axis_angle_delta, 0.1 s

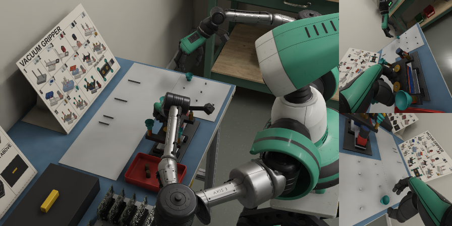R 506 -355 70, 7 -8 -99, 70 71 -1, 44, tips 15 18 124, 23 77 125, 6 76 125, -10 40 66, -21 39 59. L 437 44 107, 14 7 -99, -43 90 0, 23, tips 15 -27 124, 24 -65 126, 6 -66 125, -10 -40 66, -22 -39 60. Base. Camera 28 1088 1169, 27 -70 -66, -93 -37 0

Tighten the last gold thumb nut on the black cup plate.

right position: 0.0 0.0 0.0; gripper: 4.4; thumb: 0.0 0.1 0.0; index: 0.0 0.0 0.0; middle: 0.1 0.0 0.0; ring: 0.0 0.0 0.0; little: 0.0 0.0 -0.1
left position: 0.0 0.1 0.0; rotation: 0.01 -0.03 -1.00 9.1; gripper: 2.0; thumb: 0.0 -0.3 0.0; index: -0.1 0.3 -0.1; middle: 0.0 0.2 0.0; ring: 0.0 0.0 0.0; little: 0.0 0.0 0.0
base: 0.0 0.0 0.0
